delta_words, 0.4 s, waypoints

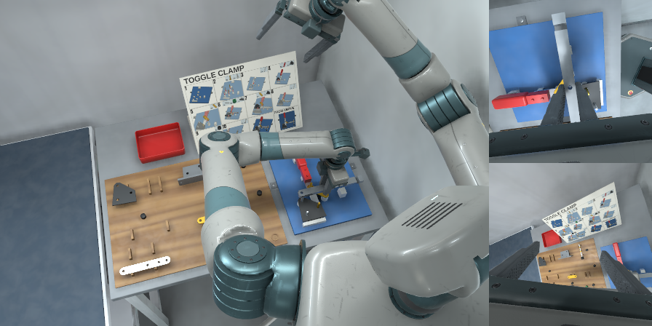R 94 736 777, -40 87 29, 88 45 -14, 128. L 253 1194 608, 0 100 0, 25 0 -97, 22. Camera 1292, -1 86 51, 100 1 0

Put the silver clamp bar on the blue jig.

R left 1 near 1 L right 7 down 14 away 1 tipaway 0 close 22
